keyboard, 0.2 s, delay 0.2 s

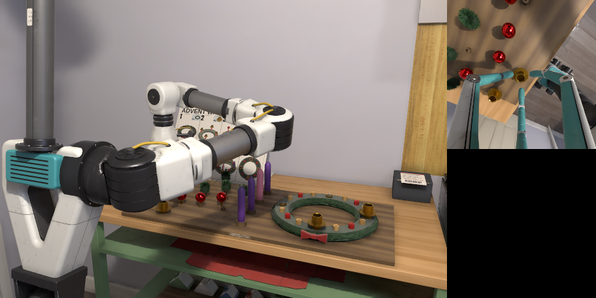R -181 431 1150, 0 100 0, -38 -1 -93, 43, tips 0 -28 199, 24 14 199, -24 14 199. Base. Camera 1371, 0 25 97, 100 1 0

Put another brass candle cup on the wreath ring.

> d1 x1
